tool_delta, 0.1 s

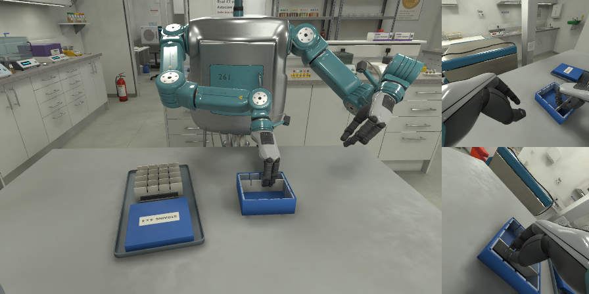R 128 400 633, -3 100 -7, 6 -7 -100, 0, tips 15 41 124, 21 54 125, 4 55 125. L 316 269 617, -57 81 15, 15 -7 99, 5, tips 15 -32 125, 16 -61 126, 6 -43 75. Base. Camera 438, 0 42 91, 100 0 0

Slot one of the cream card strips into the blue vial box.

R500500501t500499500i500501500m500501500 L500500500500500500501t500500499i500500500m500500500 B500500500
